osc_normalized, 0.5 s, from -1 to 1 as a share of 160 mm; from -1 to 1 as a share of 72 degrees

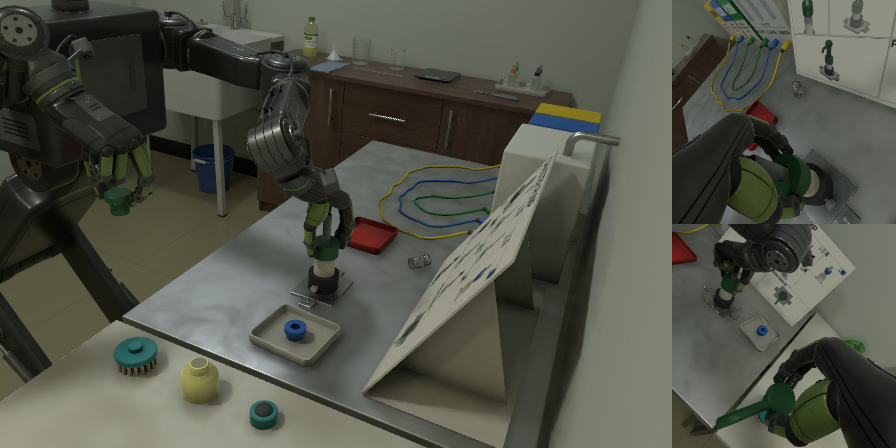R 341 -232 224, -1 0 -100, 97 26 -1, 31, tips 15 23 124, 23 68 126, 6 69 125, -10 43 56, -22 42 51. L 547 14 90, 1 0 -100, -34 -94 -1, 42, tips 13 -16 124, 24 -73 125, 6 -73 126, -10 -43 56, -22 -41 51. Base. Camera 910 -747 563, -37 81 -46, 89 45 7

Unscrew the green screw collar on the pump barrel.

[0.000, 0.000, 0.000, 0.000, 0.000, 0.000, 0.68, 0.000, 0.000, 0.000, 0.000, 0.000, 0.000, 0.000, 0.000, 0.000, 0.000, 0.000, 0.000, 0.000, 0.000, 0.000, -0.002, 0.002, 0.000, 0.000, 0.000, 0.000, -0.19, 0.006, 0.040, 0.002, 0.000, -0.043, 0.000, -0.001, -0.054, 0.001, 0.001, 0.010, 0.029, 0.002, 0.010, 0.042, 0.000, 0.000, 0.000]
